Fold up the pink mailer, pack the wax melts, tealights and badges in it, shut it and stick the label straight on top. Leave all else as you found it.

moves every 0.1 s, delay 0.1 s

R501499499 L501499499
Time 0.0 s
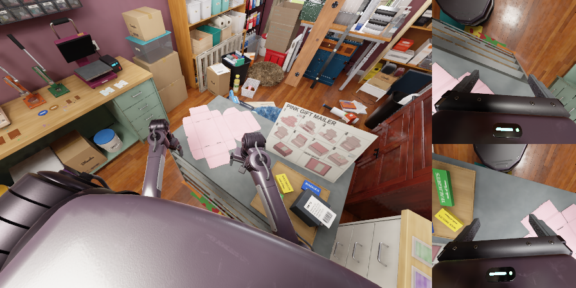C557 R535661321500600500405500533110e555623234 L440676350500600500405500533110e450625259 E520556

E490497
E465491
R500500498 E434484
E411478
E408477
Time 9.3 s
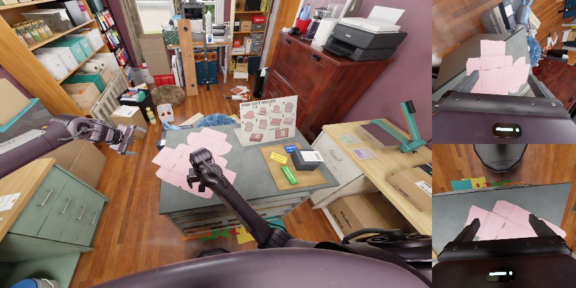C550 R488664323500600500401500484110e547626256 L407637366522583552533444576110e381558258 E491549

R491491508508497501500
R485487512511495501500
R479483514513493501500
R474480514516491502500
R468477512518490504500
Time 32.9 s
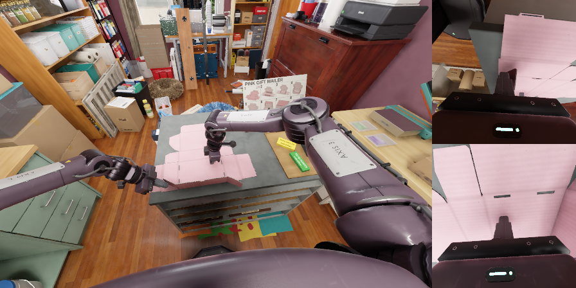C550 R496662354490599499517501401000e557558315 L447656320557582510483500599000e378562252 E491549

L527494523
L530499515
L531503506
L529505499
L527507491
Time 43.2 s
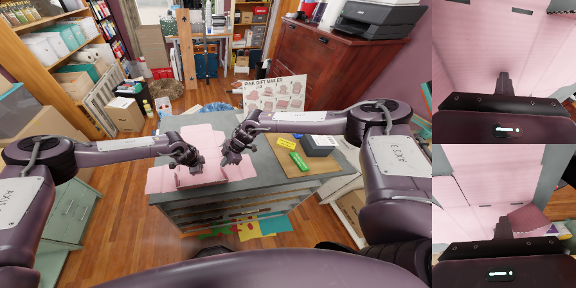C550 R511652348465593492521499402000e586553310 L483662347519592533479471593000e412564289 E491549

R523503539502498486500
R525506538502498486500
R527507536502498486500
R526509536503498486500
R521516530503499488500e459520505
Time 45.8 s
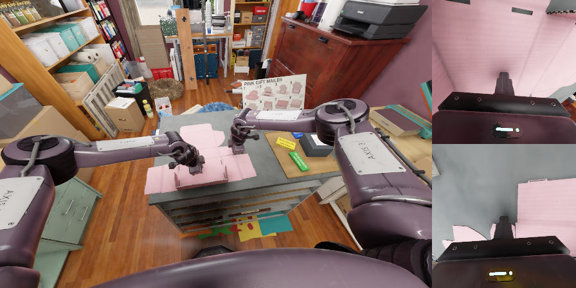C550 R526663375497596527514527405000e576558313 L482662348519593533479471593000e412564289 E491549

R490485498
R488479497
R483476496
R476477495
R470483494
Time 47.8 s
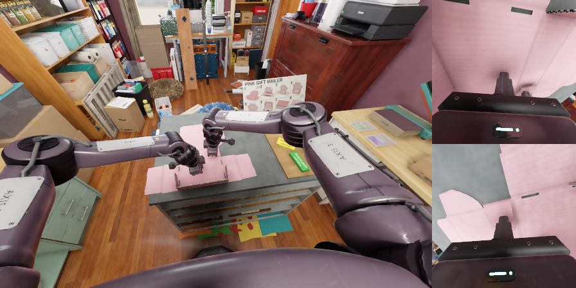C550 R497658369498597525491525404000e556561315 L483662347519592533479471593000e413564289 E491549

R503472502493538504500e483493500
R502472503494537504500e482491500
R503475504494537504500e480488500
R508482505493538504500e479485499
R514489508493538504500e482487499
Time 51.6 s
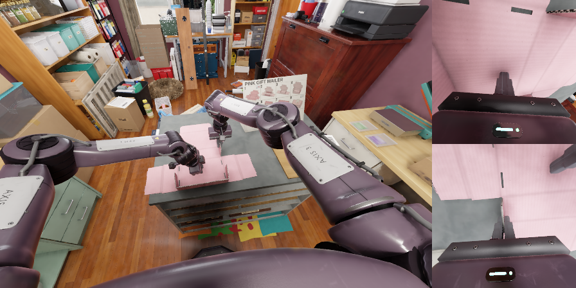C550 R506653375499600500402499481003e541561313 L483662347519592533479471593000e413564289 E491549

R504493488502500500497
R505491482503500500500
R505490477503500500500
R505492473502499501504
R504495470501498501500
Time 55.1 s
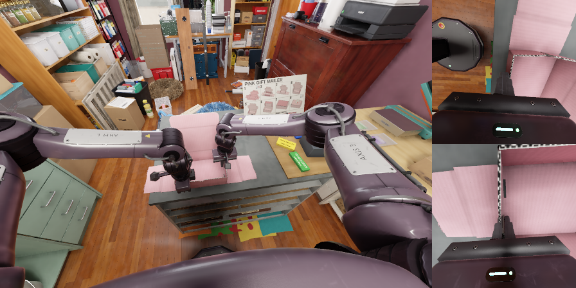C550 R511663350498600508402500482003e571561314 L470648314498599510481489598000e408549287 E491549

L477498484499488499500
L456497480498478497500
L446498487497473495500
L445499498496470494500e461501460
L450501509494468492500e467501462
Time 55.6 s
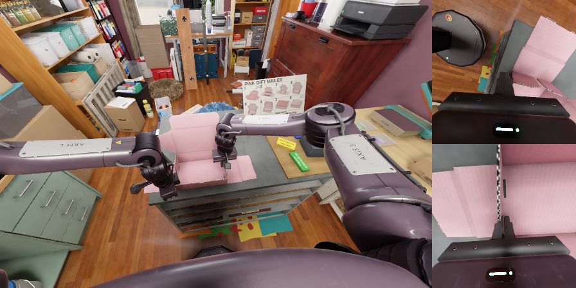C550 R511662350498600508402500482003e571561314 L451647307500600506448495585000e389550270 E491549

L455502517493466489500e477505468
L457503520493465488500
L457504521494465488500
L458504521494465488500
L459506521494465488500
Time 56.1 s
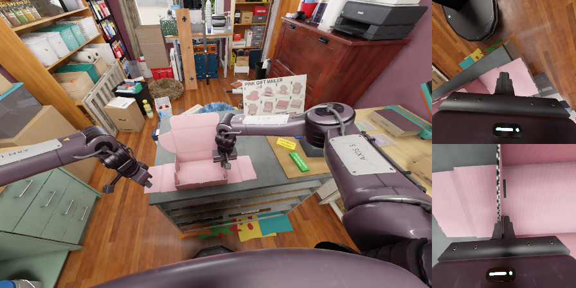C550 R511663350498600508402500482003e571561314 L428649316518598500410516541000e380553257 E491549

L465515521494465488500
L472523519494467489500
L484517511497480493500
L496505503500494498500
L501500500
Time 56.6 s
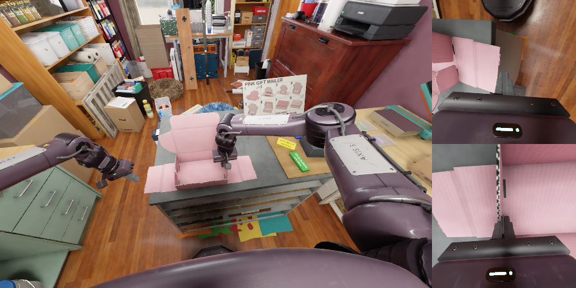C550 R511663350498600508402500482003e571561314 L411657325537593507409537483000e379560253 E491549

hold
L502503501
L504522508500503500500
L507538514500505500500
L513529511
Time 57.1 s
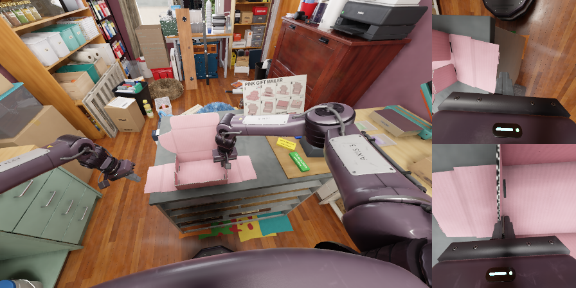C550 R511663350498600508402500482003e571561314 L411661328537593507409537484000e380562257 E491549

L516510505
L513494502501500500500
L509485500501500498540
L509482501500500497540
L512482501500501496540
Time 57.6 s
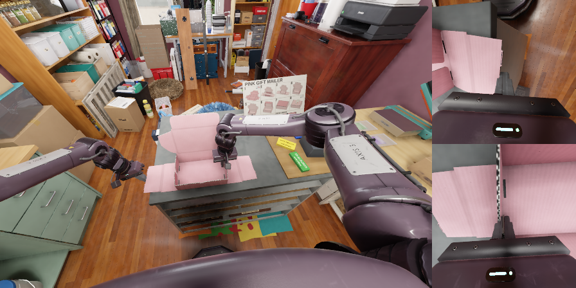C550 R511663350498600508402500482003e571561314 L416666331538592506409538486000e383565261 E491549

L514483502501501495540
L515484502501500494540
L519486502501501492540
L517488502501501491540e500497500
R500507497 L515488501501500489530e499499498
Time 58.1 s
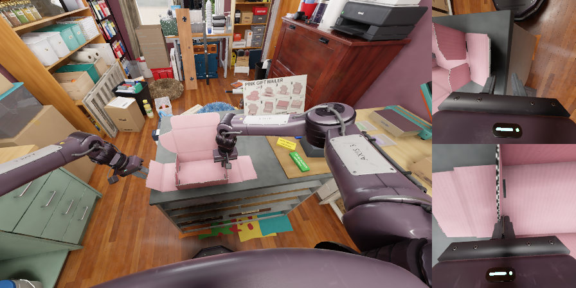C550 R512663350499600508402500482003e571561314 L422657332547588507413547487040e382563259 E491549

L519486502502500487500
L524486503502500486500
L528484503502500485500
L531485504502500484500
L533488504502500485500
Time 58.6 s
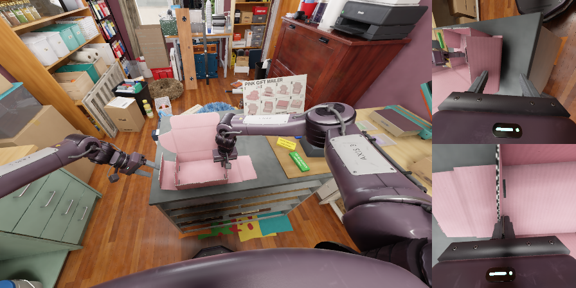C550 R511663350499600508402500482003e571561314 L432649333567574510427568489070e380564256 E491549

L533492504502500486500
L532495503502500488500
L530498503501500493500
L529500503
L526503503e507504510
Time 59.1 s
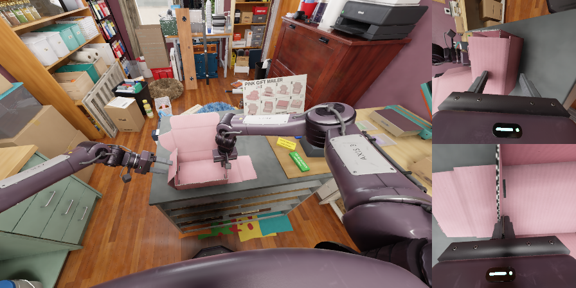C550 R511663350499600508402500482003e571561314 L449645335582555512445583492070e382571257 E491549

L522505502500500502490e506500511
L514507501499500509500e506497512
L508509500498500516482
L505508500497501522500
L503506500496501524500
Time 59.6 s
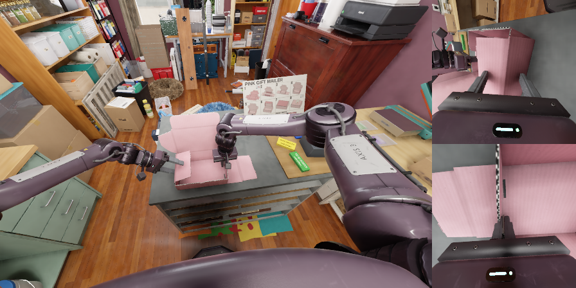C550 R511663350499600508402500482003e571561314 L459648337575565511436576490070e385570262 E491549

L501503500498500516500
L502501499500500506500
hold
hold
hold
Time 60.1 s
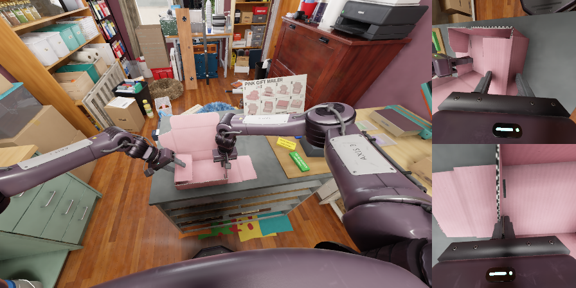C550 R511663350499600508402500482003e571561314 L459649337558581509420559488053e387566267 E491549

hold
L501504500500500515490
L501507502501499529490
L499507504505498533485e527483532
L496507504508497532490e527486528
L498505507512497525490
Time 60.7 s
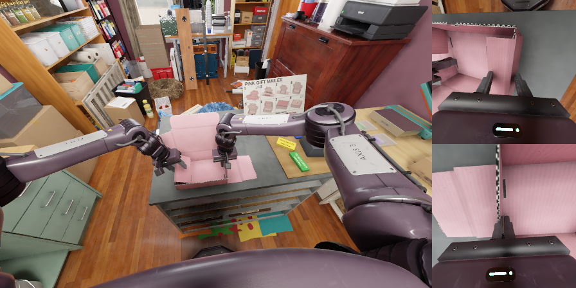C550 R511663350499600508402500482003e571561314 L459651337527596512405528488042e394562276 E491549

L497507507514497518490
L495508507515498512490
L493509507515499508490
L491507505514499505464
L490505504514499503500
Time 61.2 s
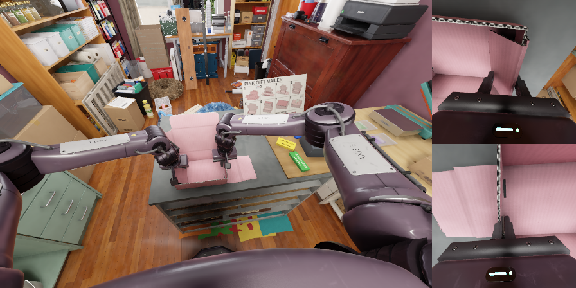C550 R511662350498600508402500482003e570561314 L457653341496593537401501487043e400561281 E491549

R500500500500500500500 L501499498495500499500
R500500500
hold
hold
L501499498
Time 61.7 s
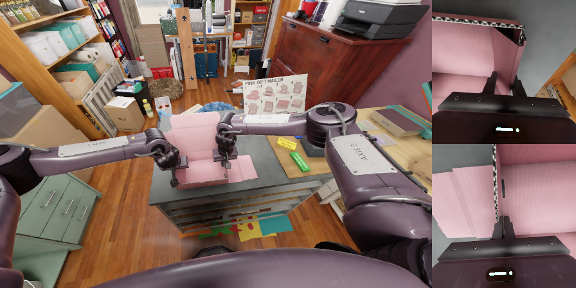C550 R511662350499600508401500483003e571560313 L457653340496593538401502486030e399561279 E491549

hold
hold
hold
hold
hold
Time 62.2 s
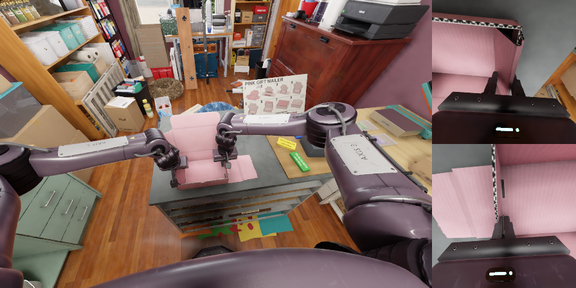C550 R511662350498600508401500483003e571560313 L457653340496593538401502485027e399561280 E491549

hold
hold
hold
hold
hold
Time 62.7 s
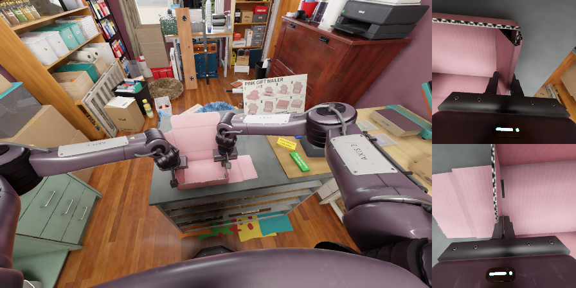C550 R512662350499600508401500483003e571560313 L457653340496593538401501485023e399562280 E491549

hold
hold
hold
hold
hold
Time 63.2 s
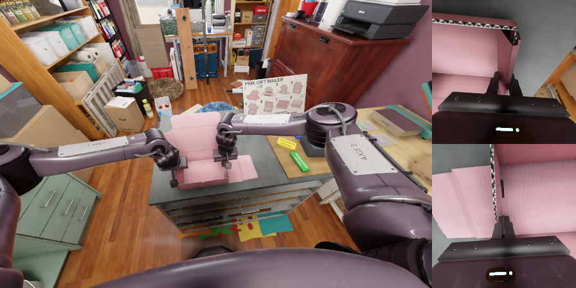C550 R512662350499600508401500483003e572560313 L457654340495593538401501485019e399561280 E491549

hold
hold
L505499500
hold
hold
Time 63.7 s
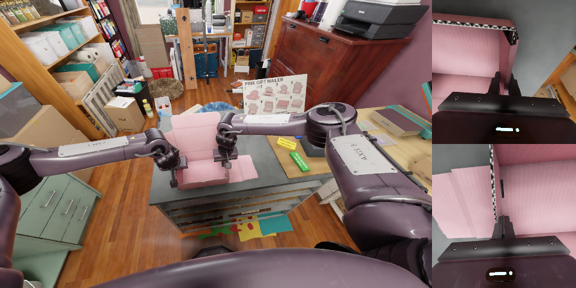C550 R512662350499600508401500484003e572560313 L457654340495593537401501485016e399561280 E491549

hold
hold
hold
hold
L505499500500501499496
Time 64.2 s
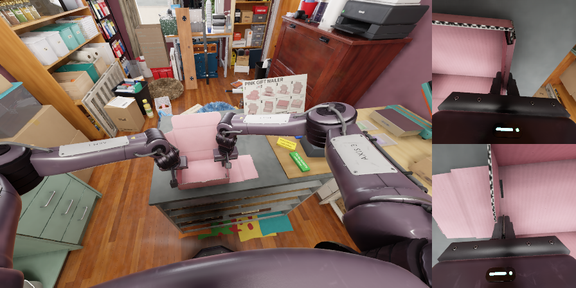C550 R512662350499600508401500484003e571560313 L456654340495593537401500485011e400561280 E491549

hold
R495501497500498501490 L504499501502502499500
R495504495500497501500 L501501502507502501497e498501498
R495506494500496501500 L497502503512501503500
R495507493 L495503503511501502500
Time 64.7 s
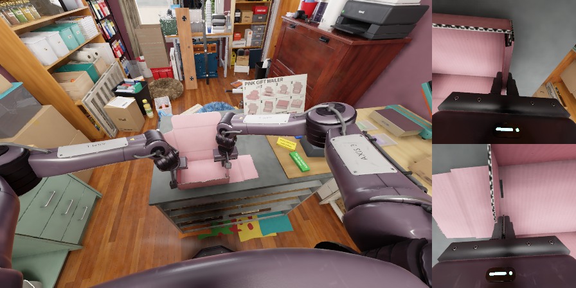C550 R512662350499600508401501483004e571560313 L456654340494591541401500486009e399561280 E491549

L494504502508501501500
L495508501
L496511501
hold
hold
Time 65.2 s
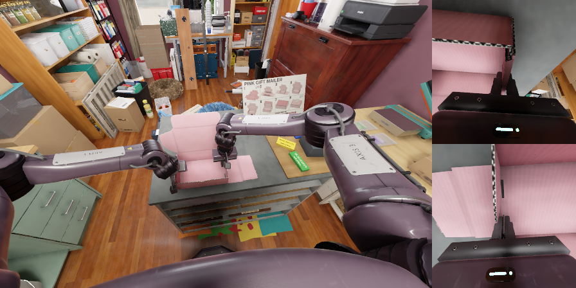C550 R511662351499600508402500483004e570561314 L455654342493585553401500487009e396563278 E491549

hold
R499500500500500500500
hold
hold
hold
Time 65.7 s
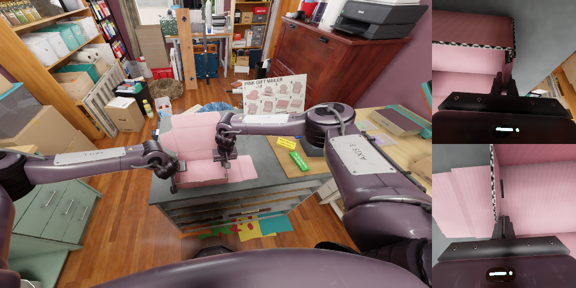C550 R511662350499600508401500484003e570561314 L455655342492585553401500486009e396563278 E491549

hold
R499500499500500500500
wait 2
L496507499
R499500499500499500515 L496508499
L496512499
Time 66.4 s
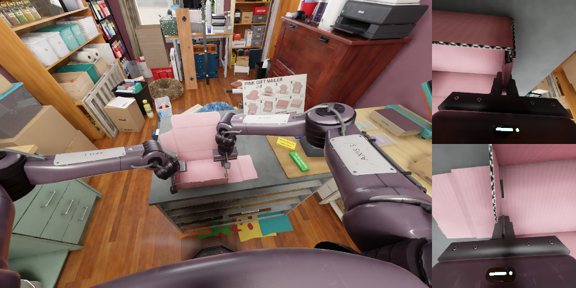C550 R511662350499600508401500485003e570561314 L455655342492585553401499487009e396563278 E491549

L496515499
L497517499
R499499500500498500500 L497517498500500501500
R500497499500496500500 L497517499501500500500
R500496498500496500500 L498515498
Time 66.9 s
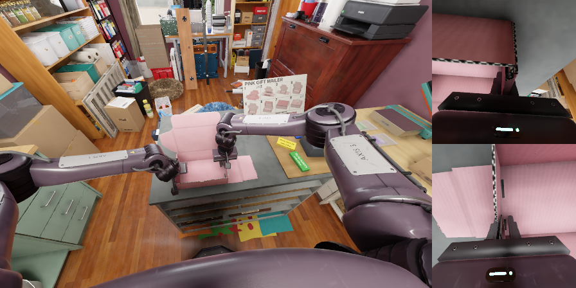C550 R511662350499600507401500483018e571561314 L455658342492584554401500486009e397565278 E491549

L498515498500501501500
L498515498500501501505
L498515498
hold
L498515498
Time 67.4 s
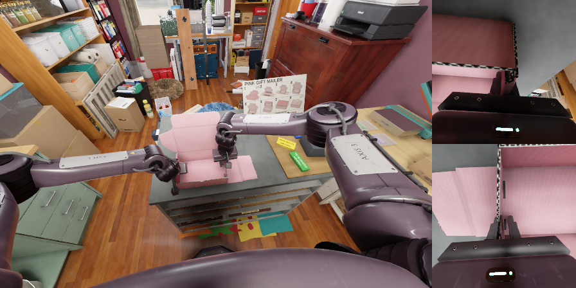C550 R511661350498600507402500480018e571560314 L455659343492584554401500486014e397566278 E491549

hold
hold
hold
hold
hold
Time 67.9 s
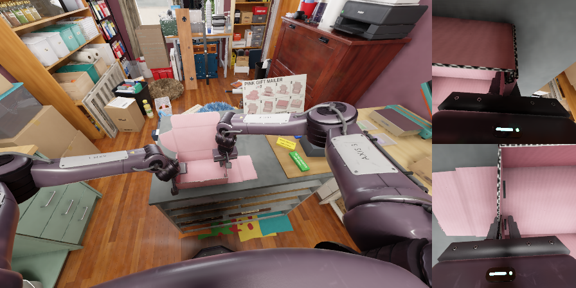C550 R511661350498600507402500480018e571560314 L455660342493585552401500487014e397566278 E491549

hold
hold
hold
R499500500
R498500501
hold
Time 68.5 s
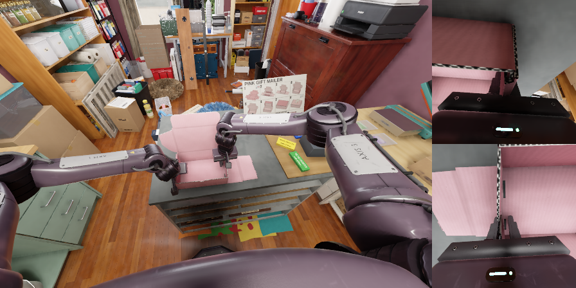C550 R511661350498600507402500481018e571560314 L455660342493585552401500487014e397566278 E491549

hold
hold
L497507499502500501486
L497502499501500501500
L497495499
L498489500502500501500
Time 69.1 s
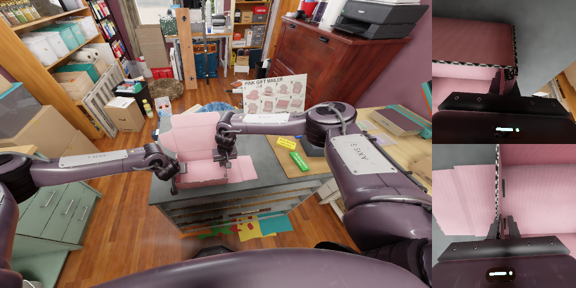C550 R511661350498600507402500481018e571560313 L454659341493586551401500487010e397565277 E491549

L499490499
Le502496502
hold
hold
hold
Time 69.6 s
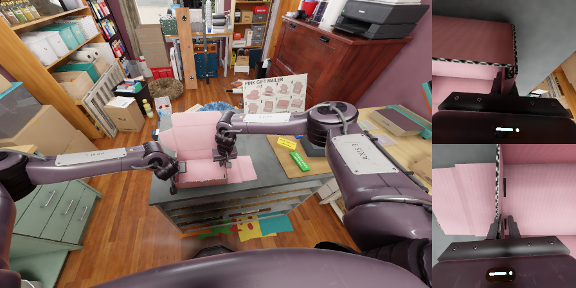C550 R511661349498600507402500481018e571560313 L454656341492585552401498487009e397563277 E491549

hold
L500503499501500499507
L500507499
L500508499
L500509499
L500511499502499501500
